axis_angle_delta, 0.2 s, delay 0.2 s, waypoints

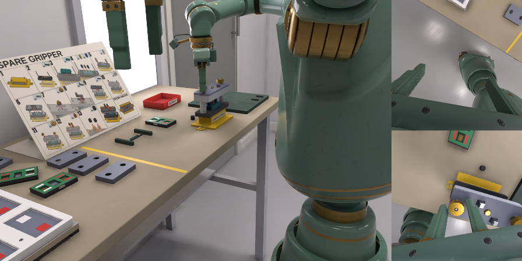R 399 -251 127, 0 0 -100, 26 -97 0, 34. L 338 334 323, 0 0 -100, 0 -100 0, 110. Base. Camera 118 826 400, 26 -90 -35, -96 -26 -4

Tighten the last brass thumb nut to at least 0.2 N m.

right position: 0.1 0.0 0.2; rotation: 0.00 -0.05 -1.00 0.2; gripper: 1.6
left position: 0.0 0.0 0.0
base: 0.0 0.0 0.0
